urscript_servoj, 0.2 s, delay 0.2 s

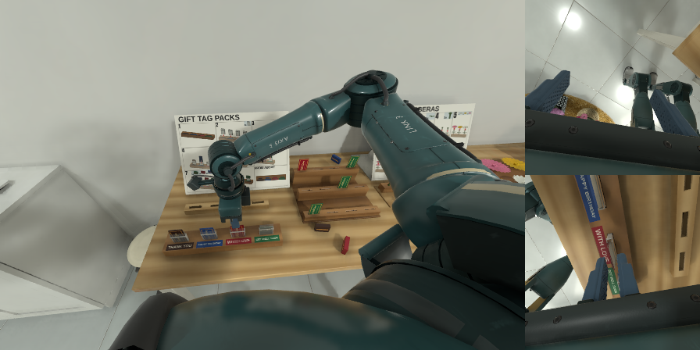R joints 100 33 -111 115 -88 72 12, 381 -103 110, -2 1 -100, 92 -38 -2, 15. L joints 84 84 -74 120 95 -99 36, 352 378 213, 0 0 -100, 0 -100 0, 110. Torso joints 374. Base. Head -28 42. Camera 103 -39 529, 65 -35 -67, -47 -88 0
servoj([1.7425, 0.5806, -1.9375, 2.0095, -1.5328, 1.2611, 0.2160]) # right
rq_move(220) # right
servoj([1.4717, 1.4722, -1.2871, 2.0920, 1.6561, -1.7328, 0.6257]) # left
rq_move(0) # left
set_torso([0.374])
set_base([0.000, 0.000, 0.0000])
set_head([-0.4903, 0.7343])

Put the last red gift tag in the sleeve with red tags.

servoj([1.7521, 0.6047, -1.9331, 2.0119, -1.5216, 1.2712, 0.1923]) # right
